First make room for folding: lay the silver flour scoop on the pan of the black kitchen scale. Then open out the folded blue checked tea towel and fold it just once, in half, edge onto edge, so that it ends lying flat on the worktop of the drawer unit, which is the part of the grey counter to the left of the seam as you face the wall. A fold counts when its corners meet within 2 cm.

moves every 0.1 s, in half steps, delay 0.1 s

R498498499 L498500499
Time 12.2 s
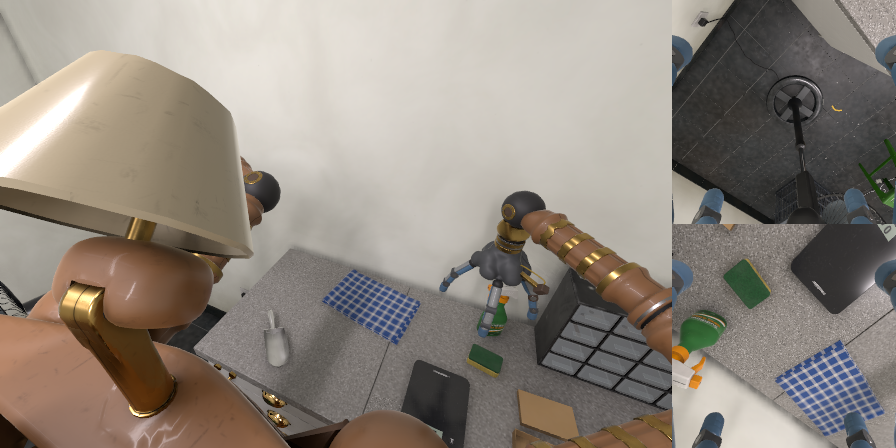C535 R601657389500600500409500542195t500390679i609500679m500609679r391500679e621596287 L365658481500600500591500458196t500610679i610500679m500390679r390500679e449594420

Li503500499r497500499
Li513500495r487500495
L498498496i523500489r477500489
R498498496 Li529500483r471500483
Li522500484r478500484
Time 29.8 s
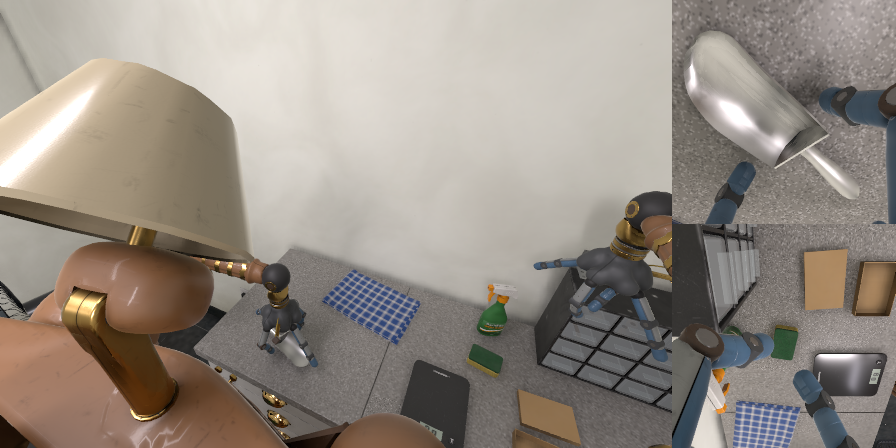C535 R656649376500600500406500466033t500473679i646500657m500526679r353500657e623602279 L457726406500600500433500426090t500555679i646500658m500445679r354500658e355642422

hold
hold
hold
Lt500496500m500505500
hold
Lt500496500m500505500
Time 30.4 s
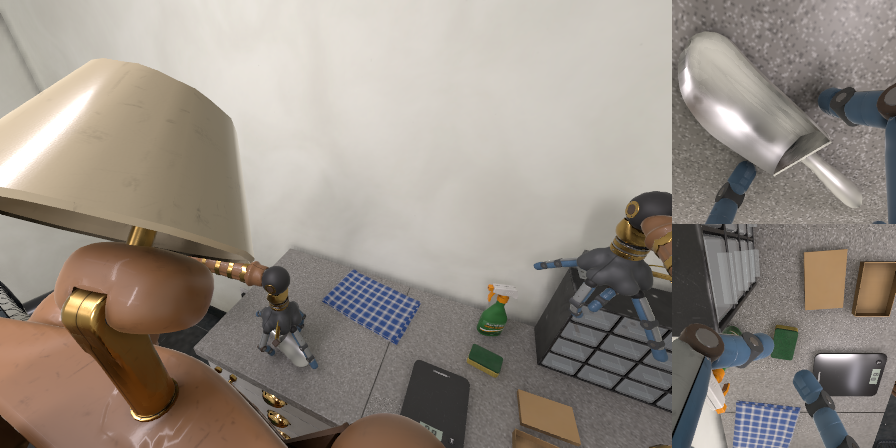C535 R656649376500600500406500466033t500473679i646500657m500526679r353500657e623602279 L457728406500600500433500426086t500553679i646500658m500447679r354500658e355643421

Lt500496500m500505500
Lt500496500m500505500
Lt500496500m500505500
Lt500496500m500505500
Lt500496500m500505500
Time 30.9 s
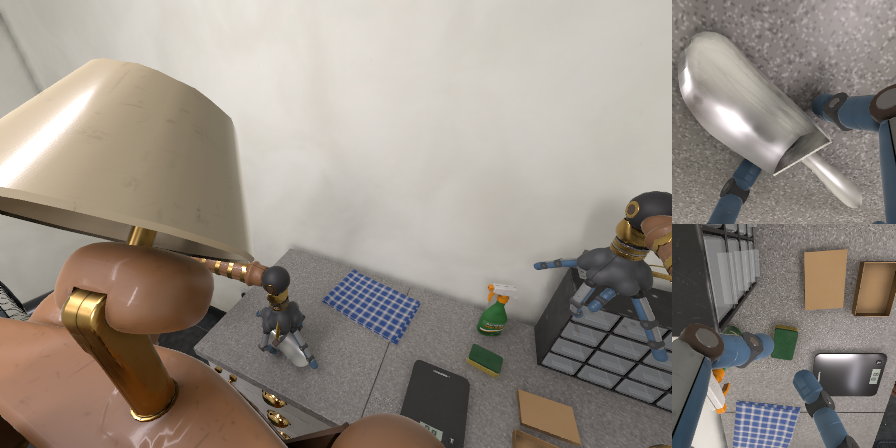C535 R656649376500600500406500466033t500473679i646500657m500526679r353500657e623602279 L457728406500600500433500426072t500546678i646500658m500455679r354500658e355643421

Lt500496500m500505500
Lt500496500m500505500
Lt500496500m500505500
Lt500498499m500504498
Lt500494497i497500503m500511495r503500503
Lt500489495i493500506m500517492r507500506
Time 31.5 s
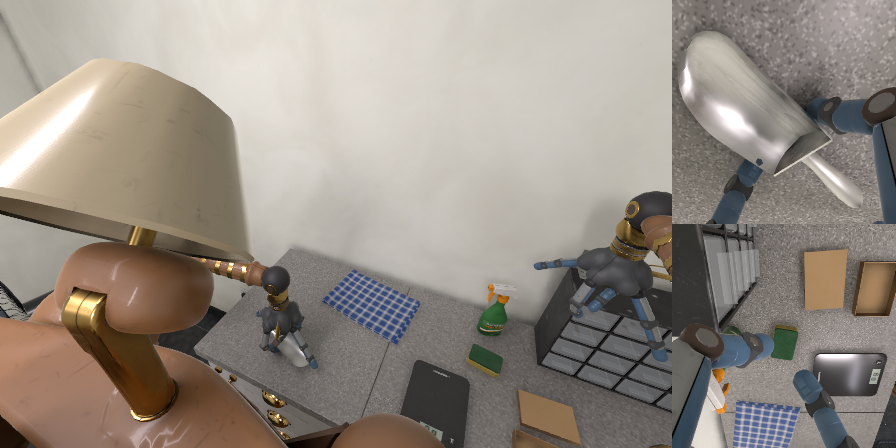C535 R656649376500600500406500466033t500473679i646500657m500526679r353500657e623602279 L457728406500600500433500426063t500542679i646500658m500460679r354500658e355643421

Li492500506r508500506
Lt500489496i492500506m500516494r508500506
Li492500506r508500506
Li492500505r508500505
Li492500505r508500505
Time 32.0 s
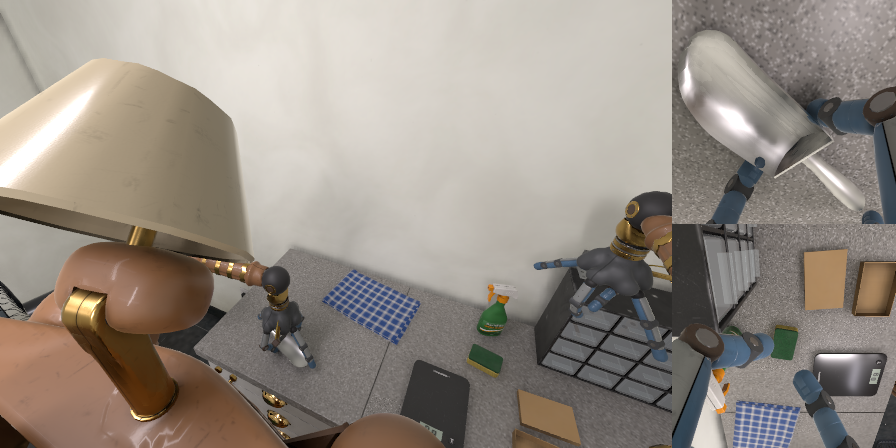C535 R656649376500600500406500466033t500473679i646500657m500526679r353500657e623602279 L457728406500600500433500426059t500541678i635500666m500462677r365500666e355643421

L501488498500502500500i492500505r508500505
L507470497500504500500i492500505r508500505
L513452494500510500500i491500505r509500505
L522436490500514500500
L534440486500522500500
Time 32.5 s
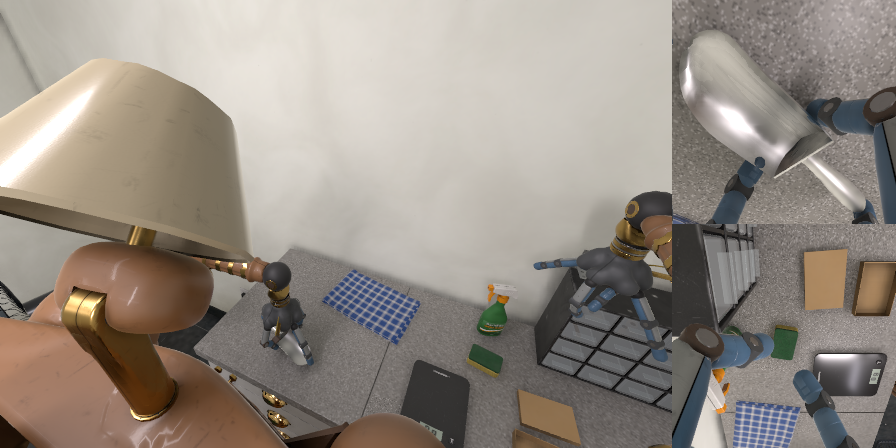C535 R656649376500600500406500466033t500473679i646500657m500526679r353500657e623602279 L459722405500600500430500428059t500541678i622500674m500462677r378500674e356640423

L548460483500530500500i497500501m500515495r503500501e560470528
L559478480500534500500
L563486478500536500500i497500501r504500501
L561488477500536500500
L562488475500536500500
